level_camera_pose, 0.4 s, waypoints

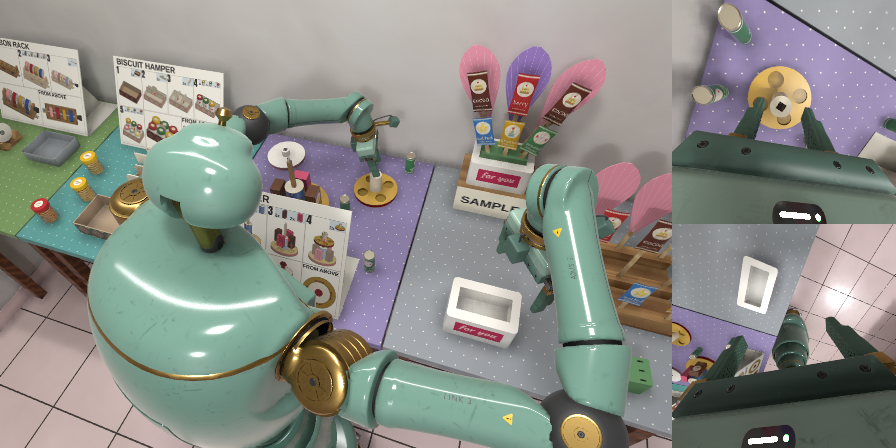R 272 671 388, 0 100 0, 24 0 -97, 110. L 59 933 925, 26 97 -3, -11 0 -99, 52. Base. Camera 1049, -5 79 61, 100 6 0
R568668347500600500524500403110 L515733481526597497489500401052 B500500500

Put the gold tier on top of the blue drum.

L515747482
